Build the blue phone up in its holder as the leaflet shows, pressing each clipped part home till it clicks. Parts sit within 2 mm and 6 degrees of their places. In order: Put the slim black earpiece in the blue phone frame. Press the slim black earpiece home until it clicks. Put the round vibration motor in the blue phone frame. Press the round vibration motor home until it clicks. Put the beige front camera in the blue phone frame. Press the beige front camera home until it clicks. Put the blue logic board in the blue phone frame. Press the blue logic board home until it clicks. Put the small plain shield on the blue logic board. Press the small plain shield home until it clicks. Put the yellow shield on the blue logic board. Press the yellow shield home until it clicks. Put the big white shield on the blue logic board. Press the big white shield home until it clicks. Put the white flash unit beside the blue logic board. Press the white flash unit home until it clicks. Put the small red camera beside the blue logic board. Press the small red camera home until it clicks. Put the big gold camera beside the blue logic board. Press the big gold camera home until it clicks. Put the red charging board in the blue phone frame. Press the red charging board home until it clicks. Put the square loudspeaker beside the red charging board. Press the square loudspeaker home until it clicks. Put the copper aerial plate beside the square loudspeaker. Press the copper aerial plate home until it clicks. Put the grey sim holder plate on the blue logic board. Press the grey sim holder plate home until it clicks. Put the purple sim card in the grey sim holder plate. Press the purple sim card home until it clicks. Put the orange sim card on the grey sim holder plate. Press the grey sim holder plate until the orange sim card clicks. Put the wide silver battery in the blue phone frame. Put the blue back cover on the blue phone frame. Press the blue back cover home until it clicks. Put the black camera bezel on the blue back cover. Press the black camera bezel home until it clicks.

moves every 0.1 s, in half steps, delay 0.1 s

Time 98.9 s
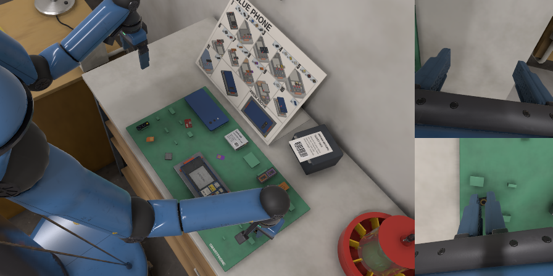C559 R543759331500600500422500562011e462703317 L450735464501600501437500577094e390702416

R417482554500520500500
R417484556500520502500
R419492557500522502500
R422498553500522500500
R436502542502518500500
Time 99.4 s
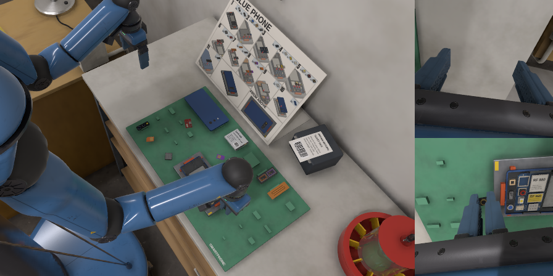C559 R522755345500600499434501575011e448706317 L450735464501600501437500577094e390702416

R454504530501512502500
R475504517
hold
R500500500
hold
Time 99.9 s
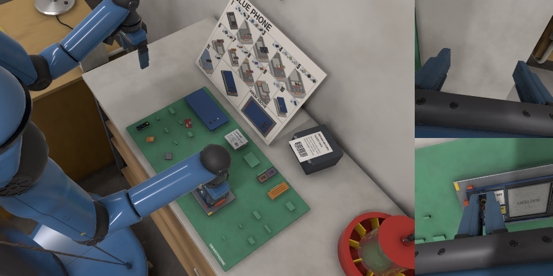C559 R512756352500600500442500581011e442707316 L450735464501600501437500577094e390702416

hold
R500504500
R500508500
R500506500
R498504500
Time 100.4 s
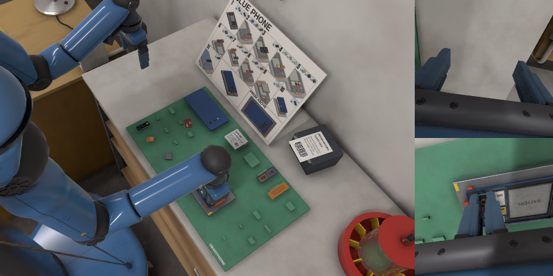C559 R512757352500600500442500581011e442707316 L450735464501600501437500577094e390702416

hold
hold
R498504500500502500504
hold
R498504500500500500500
hold
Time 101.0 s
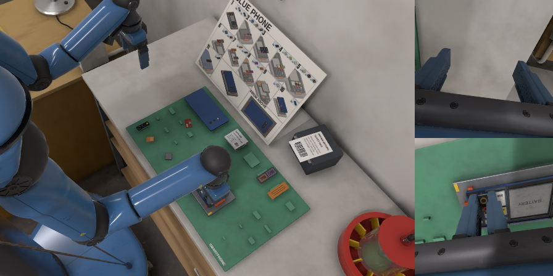C559 R512757352500600500442500582015e442707316 L450735464501600501437500577094e390702416

R500498500
R500492500
R500490500
hold
hold
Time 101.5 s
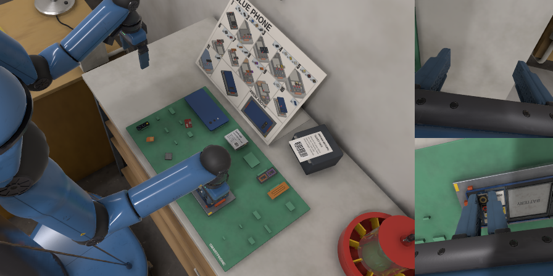C559 R512756352500600500442500582015e441707316 L450735464501600501437500577094e390702416

hold
R500500500500500500485
hold
hold
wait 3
R502498500
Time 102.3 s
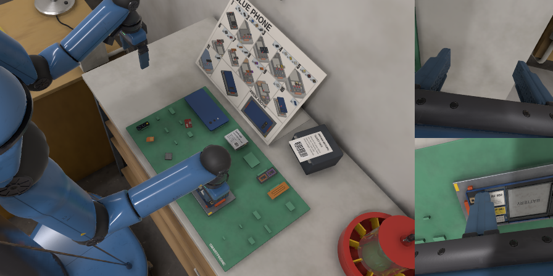C559 R512756352500600500442500582000e441707316 L450735464501600501437500577094e390702416

R505498503
R505502503
R503504503
R502506500
R500510500
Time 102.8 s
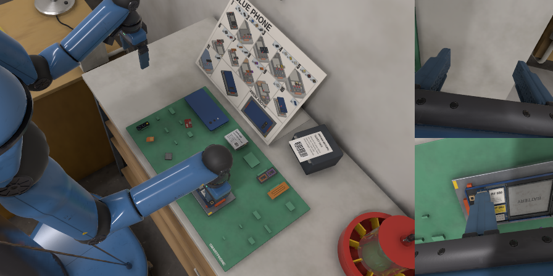C559 R513757353500600500442500582000e442707316 L450735464501600501437500577094e390702416

R498512500
hold
hold
hold
R498498500500500502539
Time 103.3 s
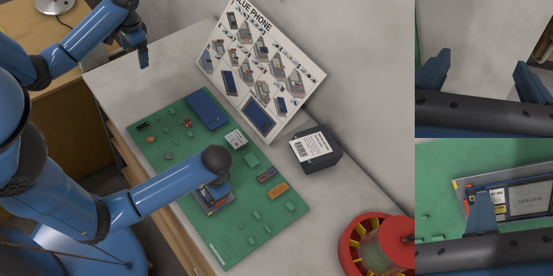C559 R513757353500600500442500582000e442707316 L450735464501600501437500577094e390702416

R498488501
R497488514500502500500
R491494529500506500500
R486498552500510500500
R481498570500512500500
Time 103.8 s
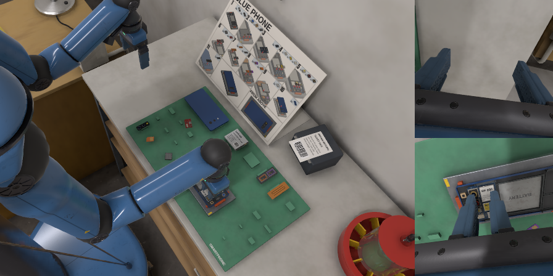C559 R512755357500600500445500583028e443707317 L450735464501600501437500577094e390702416

R478500583500514500500
R476500593500516500500
R475500595500518500500
R474498592502518500500
R473498594502518500500
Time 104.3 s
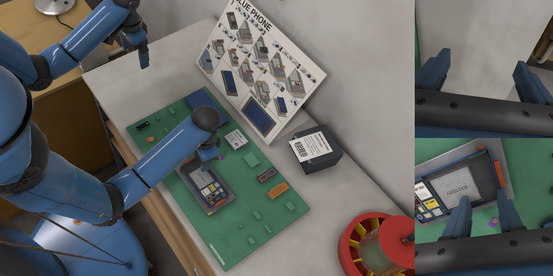C559 R505756385500600499460501592039e449705328 L450735464501600501437500577094e390702416

R475500595502518500500
R475504595502516500500
R474508592500516500500
R477512587500516500500
R480512575502514499500
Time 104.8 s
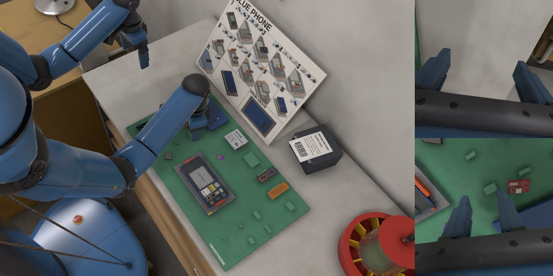C559 R498758411500600499475501597039e454699344 L450735464501600501437500577094e390702416

R485510556502510499500
R489510537502506500500
R496506518502504500500
hold
R500498500
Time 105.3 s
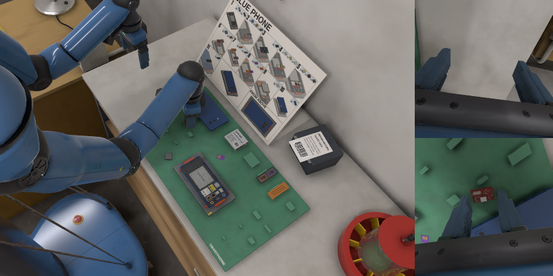C559 R496760420500600500481500598039e456696351 L450735464501600501437500577094e390702416

hold
R500500500
R500510498
R500518498
R500518498
R502512500
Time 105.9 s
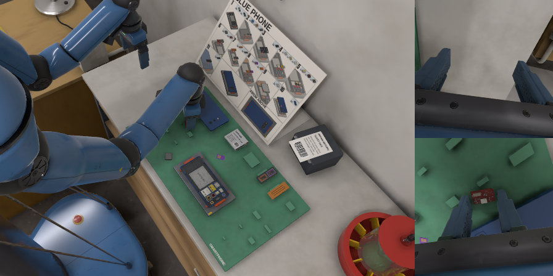C559 R496762419500600500481500598039e456696351 L450735464501600501437500577094e390702416

R502506500
hold
hold
R500502500500500500496
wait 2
R500500500500500500506
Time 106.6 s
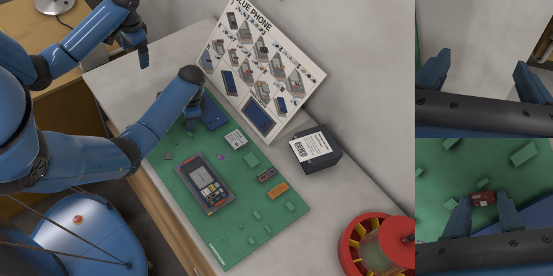C559 R496763420500600500481500598039e456696351 L450735464501600501437500577094e390702416

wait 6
R500500500500500500495
hold
hold
R500500498500500500505
hold
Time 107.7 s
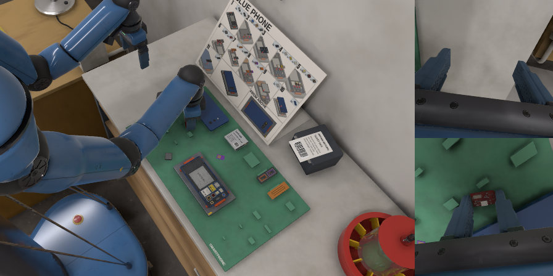C559 R496763420500600500481500598033e456696351 L450735464501600501437500577094e390702416

R500502500500500500505
hold
hold
hold
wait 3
R498488500
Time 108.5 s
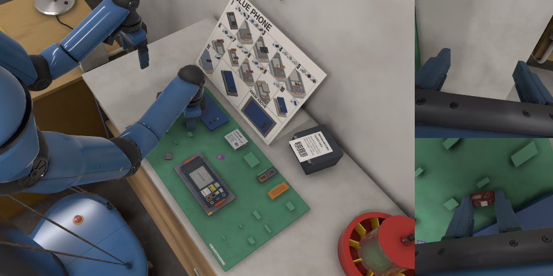C559 R496763419500600500481500598033e456696351 L450735464501600501437500577094e390702416

R499476498500498500500
R500480492500488500500
R501492480500474500500
R500496465500456500500
R500494455500440500500
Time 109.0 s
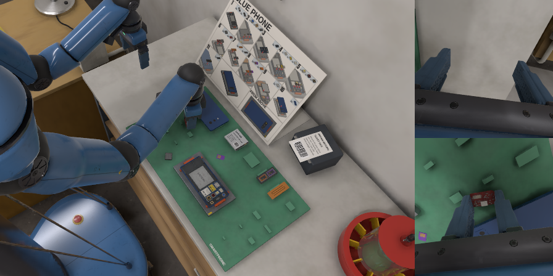C559 R496760416500600500467500594033e454698347 L450735465501600501437500577094e390702416

R500494447498428500500
R501494443498422500500
R500494440500420500500
R500492440500418500500
R500490440498418500500
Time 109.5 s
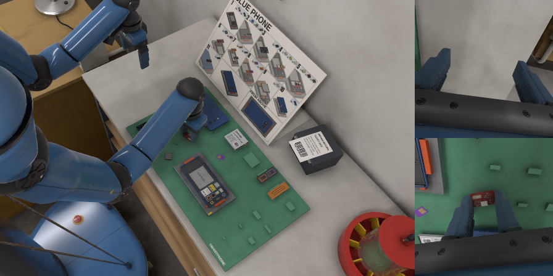C559 R496758401500600501413500549033e449704334 L450735464501600501437500577094e390702416

R502490441498418500500
R502494441498418500500
R500496440500420500500
R501498445500426500500
R501498451498434500500
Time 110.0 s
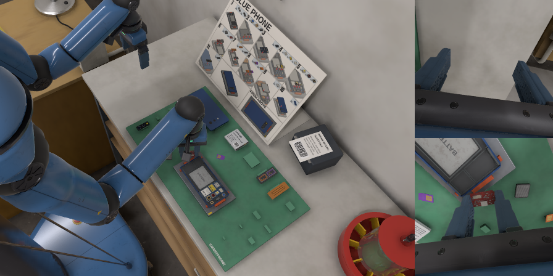C559 R496756384500600501404500473033e443707323 L450735464501600501437500577094e390702416

R501500463498450500500
R499500477500466500500
R500500490500482500500
R499500496
hold
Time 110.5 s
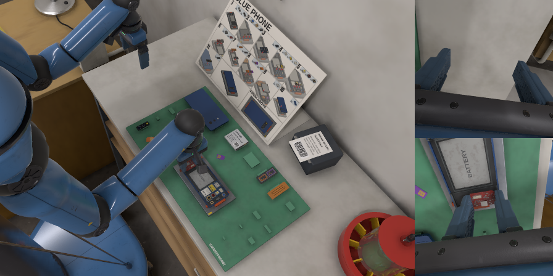C559 R496756377500600500419500442033e441707320 L450735464501600501437500577094e390702416

hold
R498504500
R498508500
R498508500
R500506502
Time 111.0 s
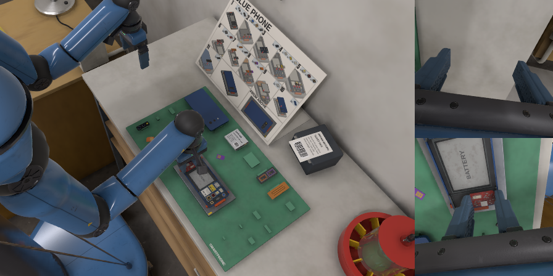C559 R496757377500600500419500442033e441707320 L450735464501600501437500577094e390702416

hold
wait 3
R500500498500500500515
R500500498500500500504
hold
hold
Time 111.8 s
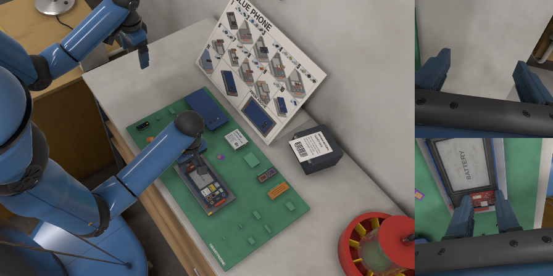C559 R496758377500600500419500442035e441707320 L450735464501600501437500577094e390702416

hold
hold
hold
hold
R503496503
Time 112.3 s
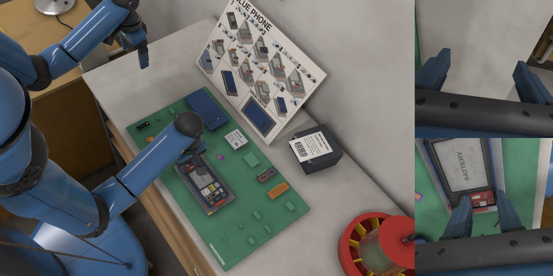C559 R495758377500600500419500442037e441707320 L450735464501600501437500577094e390702416

R503490503
R501490502
hold
hold
hold
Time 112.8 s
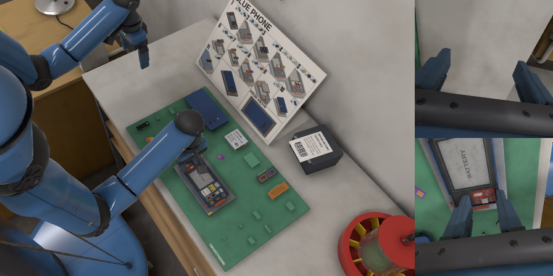C559 R496756377500600500419500442037e441707320 L450735464501600501437500577094e390702416

hold
R500500500500500500463
hold
hold
hold
hold
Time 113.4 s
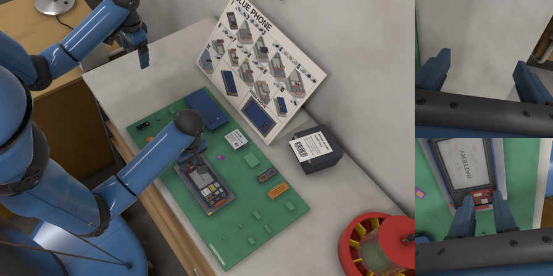C559 R496756377500600500419500442021e441707320 L450735464501600501437500577094e390702416

hold
hold
hold
R500502500
R500506498
R500510498
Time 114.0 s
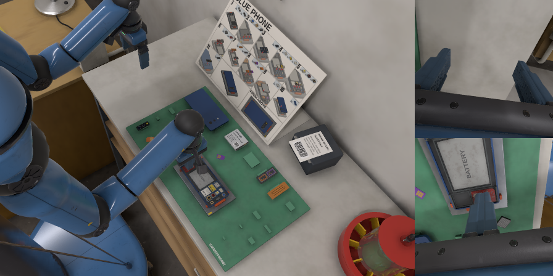C559 R496757377500600500419500442000e441707320 L450735464501600501437500577094e390702416

R500512500
R500512500
hold
hold
hold
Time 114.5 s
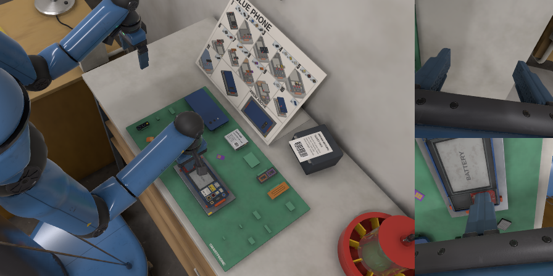C559 R496758377501600500419501442000e441707320 L449735464501600501437500577094e390702416

R500496500500500502529
R498484501500502502500
R485484511500518500500
R467492519500538500500
R447500531500558500500
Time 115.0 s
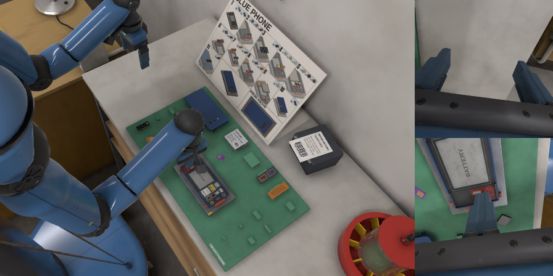C559 R494756379500600500413500451005e440707320 L450736465501600501437500577094e390702416

R437504539500572500500
R447516535500564500500
R461524526500546500500
R480518514500524500500
R495506503500508500500
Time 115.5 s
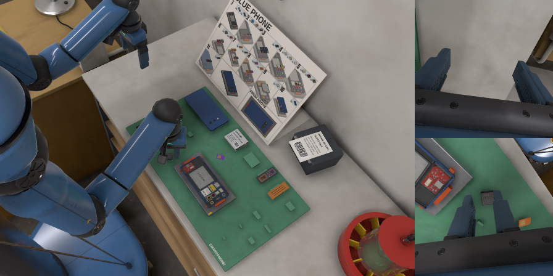C559 R480759387500600500400500501029e438707320 L450735464501600501437500577094e390702416

hold
hold
hold
hold
R500508500
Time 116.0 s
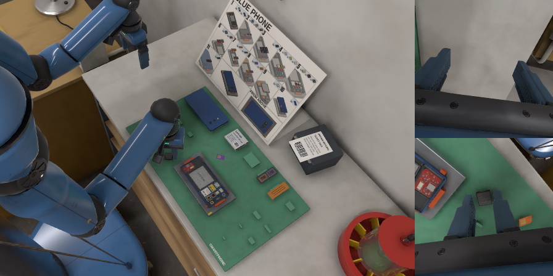C559 R480760387500600500400500503029e438707320 L450735464501600501437500577094e390702416

R500516500
R498516500
R498510500
R500504500
hold
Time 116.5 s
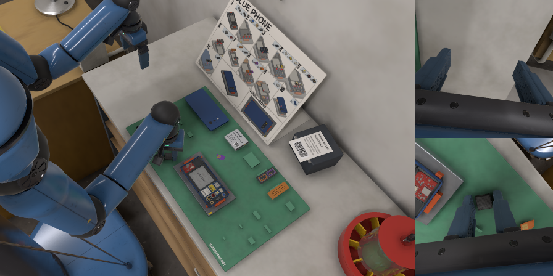C559 R480763387500600500400500503029e438707320 L450735464501600501437500577094e390702416

hold
R500500500500500500494
hold
hold
R500500500500500500504
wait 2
R500498500500500500495
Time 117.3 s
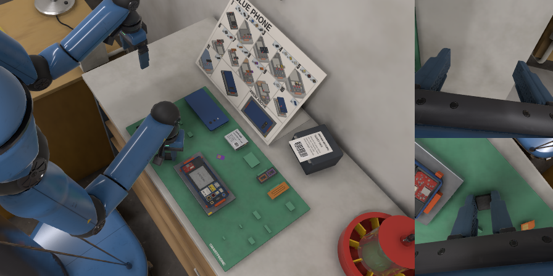C559 R480763387500600500400500503023e438707320 L450735464501600501437500577094e390702416

hold
hold
hold
R498492500500500500496
R502482499500502500500
R514472495500516500500
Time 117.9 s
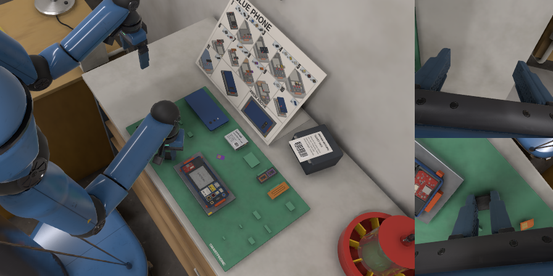C559 R480761387500600500400500503021e438707320 L450735464501600501437500577094e390702416

R529464492500536500500
R548474487500556500500
R561490484500572500500
R566498481500578500500
R566498483500576500500
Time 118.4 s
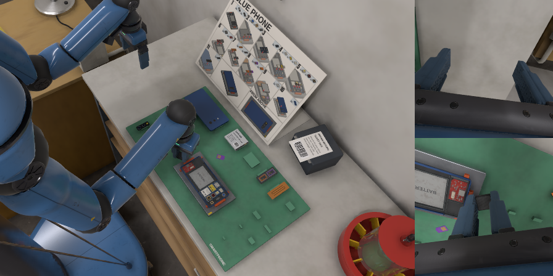C559 R494756383500600500417500556021e443707323 L450735464501600501437500577094e390702416

R551500483500562500500
R536502488499544498500
R518502494499524498500
hold
hold
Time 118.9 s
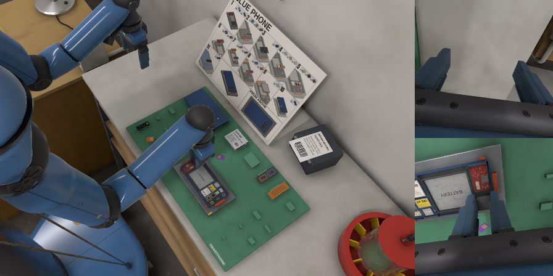C559 R503756381500600500442500582021e446706325 L450735464501600501437500577094e390702416

R500504502
R500508500
R500508500
R500506500
R500504500
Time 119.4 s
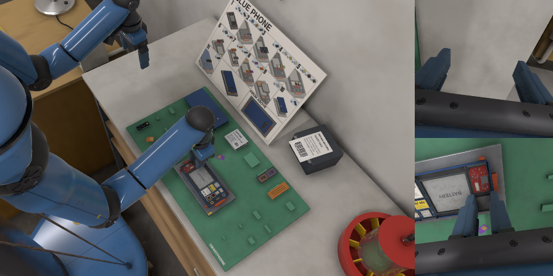C559 R503758381500600500442500581021e446706325 L450735464501600501437500577094e390702416

hold
hold
R500498500500500500514
R500500500500500500504
hold
hold
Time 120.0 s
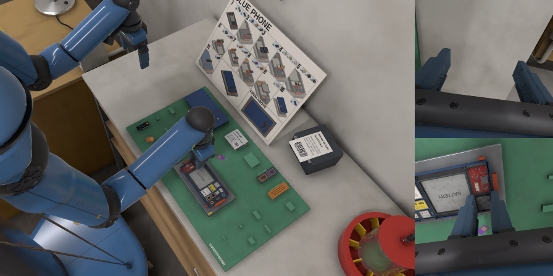C559 R503758381500600500442500581029e446706325 L450735464501600501437500577094e390702416

R498500500
hold
R500498498
R500494498
R500492500
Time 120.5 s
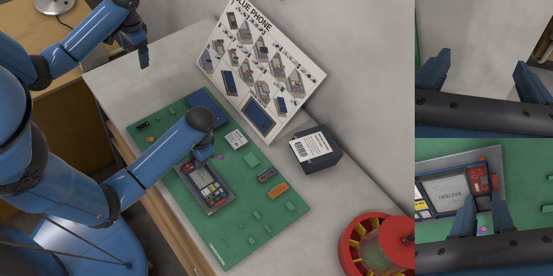C559 R503757381500600500442500581025e446706325 L450735464501600501437500577094e390702416

R500494500
hold
hold
R500498500500500500475
hold
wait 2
